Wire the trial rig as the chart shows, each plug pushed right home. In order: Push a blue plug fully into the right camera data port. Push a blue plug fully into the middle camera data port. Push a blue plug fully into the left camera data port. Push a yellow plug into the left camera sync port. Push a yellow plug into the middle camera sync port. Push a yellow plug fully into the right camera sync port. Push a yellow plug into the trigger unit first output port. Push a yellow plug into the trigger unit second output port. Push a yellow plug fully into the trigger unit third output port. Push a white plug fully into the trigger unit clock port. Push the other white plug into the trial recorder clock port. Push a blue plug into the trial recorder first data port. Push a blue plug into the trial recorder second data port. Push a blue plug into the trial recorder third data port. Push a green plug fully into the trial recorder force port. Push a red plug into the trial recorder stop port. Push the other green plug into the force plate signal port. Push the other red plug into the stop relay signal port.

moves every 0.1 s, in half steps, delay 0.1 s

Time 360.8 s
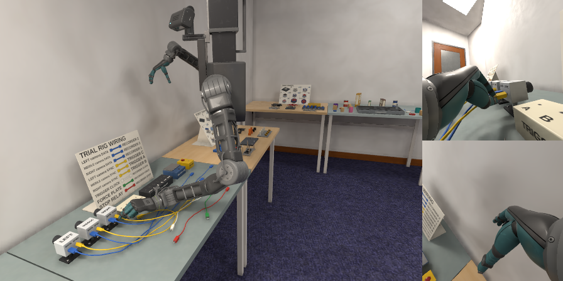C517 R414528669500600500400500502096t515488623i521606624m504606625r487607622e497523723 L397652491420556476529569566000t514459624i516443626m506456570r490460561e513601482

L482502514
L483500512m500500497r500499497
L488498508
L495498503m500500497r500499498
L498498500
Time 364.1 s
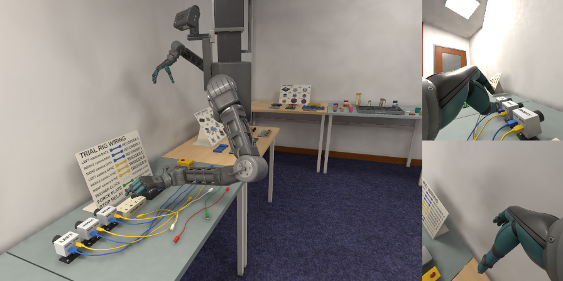C517 R422528666500600500400500502096t515488623i521606624m504606625r487607622e503524720 L412626489420556477529569566012t515472624i515434625m506456574r490460566e530593470

B444523499
B439525500
B436526500
B434527500
B433527499
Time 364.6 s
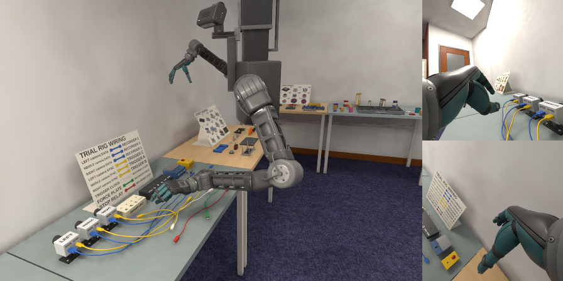C517 R451528653500600500400500502096t515488623i521606624m504606625r487607622e532524708 L441626477420556477530569566012t515472624i515434625m506456574r490460566e558593458

B434526500
L500500500 B438525500
B443523500
B450521499
B457517499
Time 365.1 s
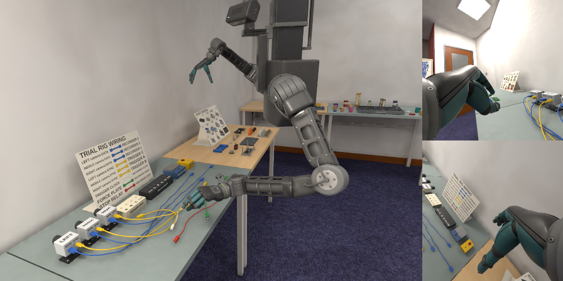C517 R483528639500600500400500502096t515488623i521606624m504606625r487607622e564524694 L472626463420556477530569566012t515472624i515434625m506456574r490460566e590593444

B466513500
B477509500
B488506500
B496502498
B500500491
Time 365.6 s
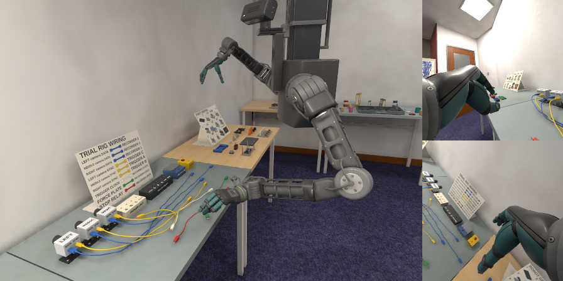C517 R496528634500600500400500502096t515488623i521606624m504606625r487607622e580524688 L485626457420556478530569566012t515472624i515434625m506456574r490460566e605593437

B501499480
B500500468
B499500457
B499500447
B500500439
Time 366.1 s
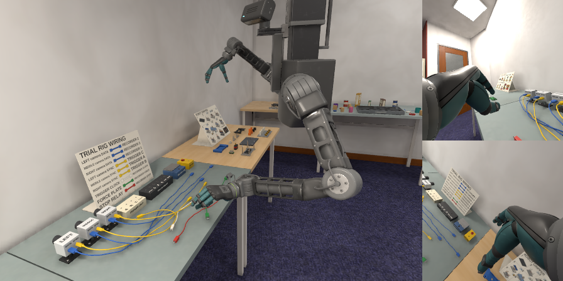C517 R505528643500600500401500512096t515488623i521606624m504606625r487607622e591524688 L477626469418556486536569563012t515472624i515434625m506456574r490460566e596593437

B500501432
B500500425
B499500420
B500500417
B500500415
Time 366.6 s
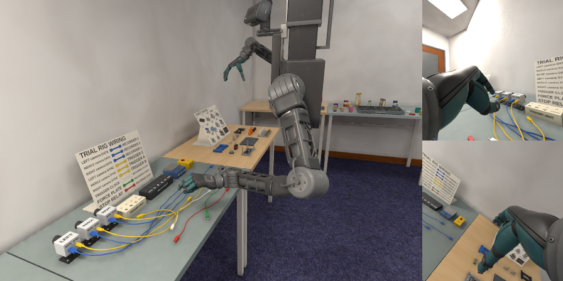C517 R533528663500600500407500537096t515488623i521606624m504606625r487607622e627524684 L462626501417556507551569551012t515472624i515434625m506456574r490460566e570593440

B500500414
B500500415
B500500418
B500500423
B500500429
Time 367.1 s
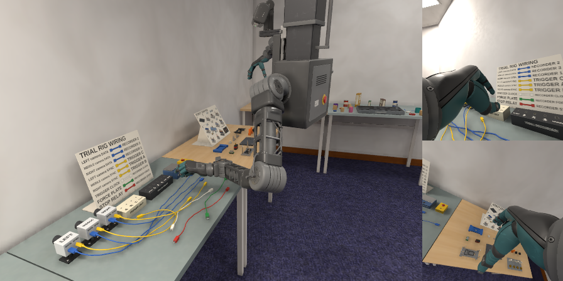C517 R570528675500600500422500562096t515488623i521606624m504606625r487607622e666524668 L455626542423556531563569534012t515472624i515434625m506456574r490460566e540593451

B500500436
B500500443
B500500452
B500500463
B500500474
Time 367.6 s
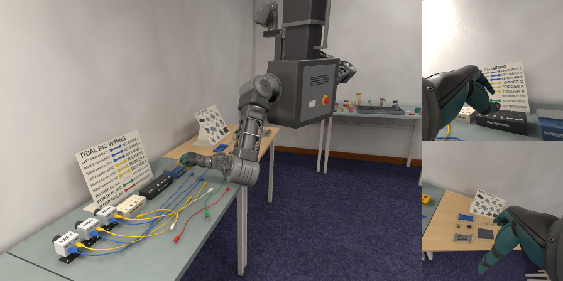C517 R598528677500600500436500577096t515488623i521606624m504606625r487607622e692524649 L457626570431556546569569521012t515472624i515434625m506456574r490460566e521593465

B500500485
hold
hold
hold
hold
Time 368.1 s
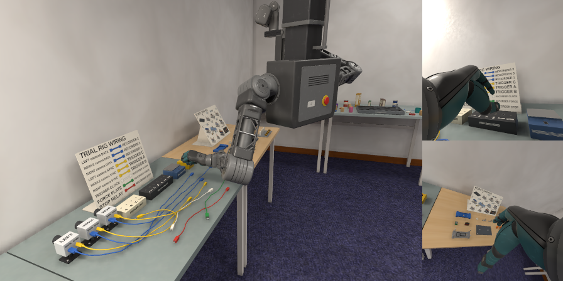C517 R603528677500600500439500579096t515488623i521606624m504606625r487607622e697524644 L458626575433556548570569518012t515472624i515434625m506456574r490460566e517593469

hold
L495504493502492498500
L491508484507484497500
L489512477512476494500
L486514472514472493500
L482516469516468491500
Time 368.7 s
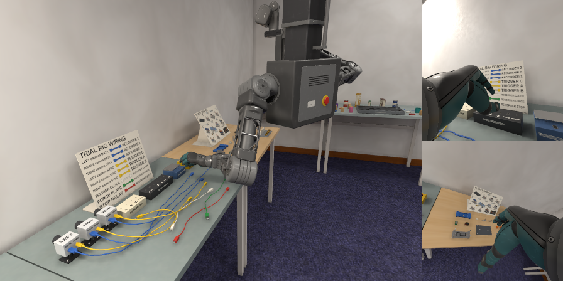C517 R603528677500600500439500579096t515488623i521606624m504606625r487607622e697524644 L456627571429555543569566530012t515472624i515434625m506456574r490460566e520595470

L481518467516464491500
L481516465516462491500
L480516463516462493500
L476514460516464493500
L475512457516464491500
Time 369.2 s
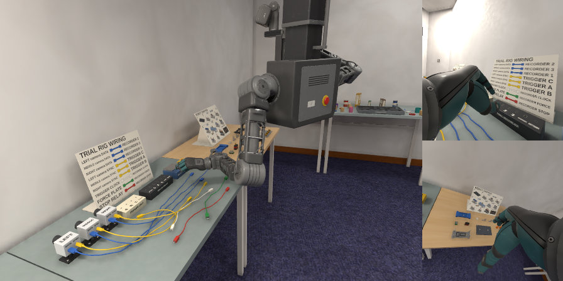C517 R603528677500600500439500579096t515488623i521606624m504606625r487607622e697524644 L451632562421555528559555559012t515472624i515434625m506456574r490460566e529601477

L473508455516464491500e513514525
L472508451516464491500
L469506448514464491500
L470506450514464491500
L470506452516462491500
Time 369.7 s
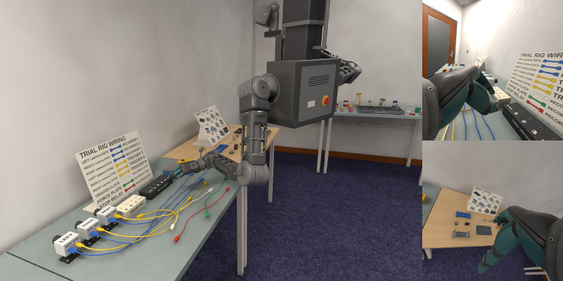C517 R603528677500600500439500579096t515488623i521606624m504606625r487607622e697524644 L443634549420559511541541582012t515472624i515434625m506456574r490460566e533604484

L470506450516462491500
L470506450516464491500
L470506450516464491500e491508531
L470506450516464491500
L468506450516464493500
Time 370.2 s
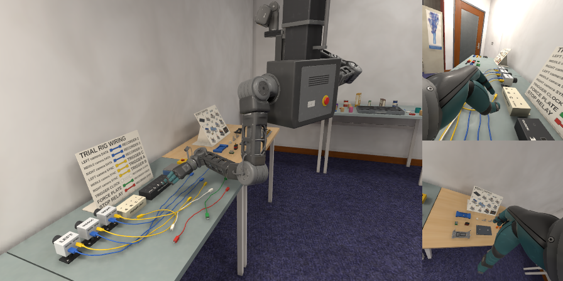C517 R603528677500600500439500579096t515488623i521606624m504606625r487607622e697524644 L436636536424564495515526596012t515472624i515434625m506456574r490460566e534607492

L470512452516464491500
L471514455516464491500
L471516456516462491500
L473518457516464491500
L471524458516464491500
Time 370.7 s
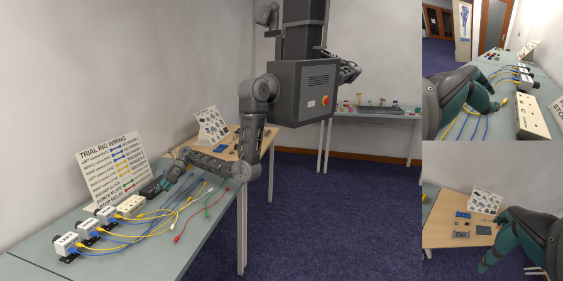C517 R603528677500600500439500579096t515488623i521606624m504606625r487607622e697524644 L428639524432571481485511598012t515472624i515434625m506456574r490460566e530609502

L468530460514466493500
L464542469510474494500e455494529
L463552481507486495500
L470548489502494498500
L480534496
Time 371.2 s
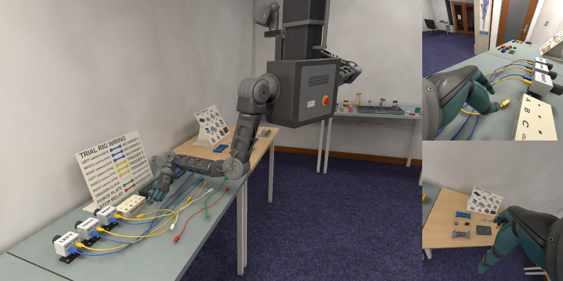C517 R602528677500600500439500579096t515488623i521606624m504606625r487607622e697524644 L420650516441577474464504593012t515472624i515434625m506456574r490460566e520608510

L490516498500500500500
L496506499
hold
hold
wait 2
L491504494t500502500i500498500
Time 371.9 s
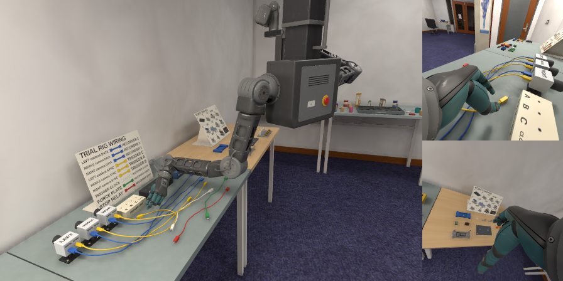C517 R603528677500600500439500579096t515488623i521606624m504606625r487607622e697524644 L418653515441577474464504593012t515472624i515434625m506456574r490460566e517607512

L482510488
L474518480
L472522479
L477528483
L484530490502502500500
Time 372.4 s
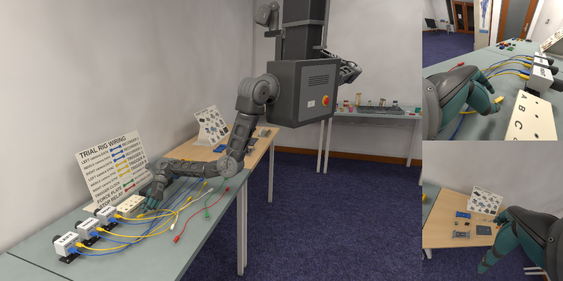C517 R603528677500600500439500579096t515488623i521606624m504606625r487607622e697524644 L413657511441577474464504593015t515474624i515432625m506456574r490460566e514606512

L491528496
L495522497
L498512500
hold
hold
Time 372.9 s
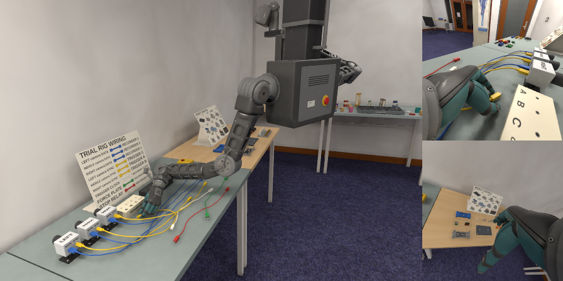C517 R602528677500600500439500579096t515488623i521606624m504606625r487607622e697524644 L411662510441577475465503594014t516473624i515432625m506456574r490460566e511606513

hold
Lt498496500i500505500
hold
Li500505500
Lt498496500i500505500
Lt498496500i500505500
Lt498496500i500505500
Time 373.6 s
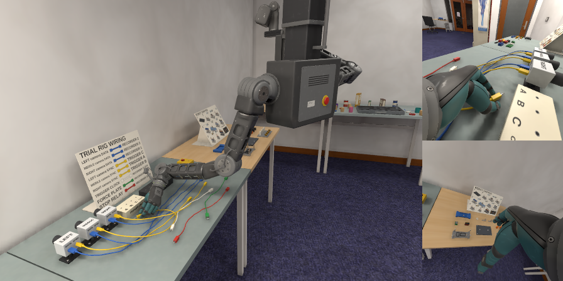C517 R602528677500600500439500579096t515488623i521606624m504606625r487607622e697524644 L411662511440577476465503594009t517471624i516438626m506456574r490460566e511606513

Lt498495500i501506500
Lt498495500i501505500
Lt498494500i501506500
Lt499493497i501507497m500500499
Lt499486495i502514494m500500497r500500497
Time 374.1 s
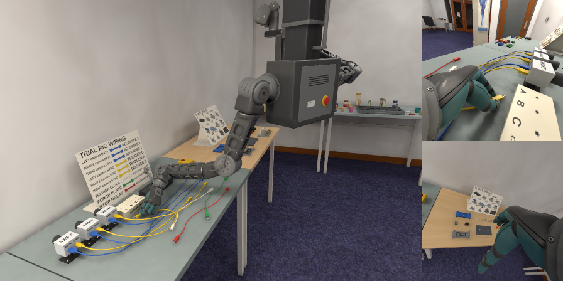C517 R602528677500600500439500579096t515488623i521606624m504606625r487607622e697524644 L411662511440577476465503594003t517468625i516443627m506456574r490460566e511606513

Lt500480492i503518491
Lm500500497r500500497
Lt500480493m500500497r500500497
Lm500500497
Lm500500497r500500497
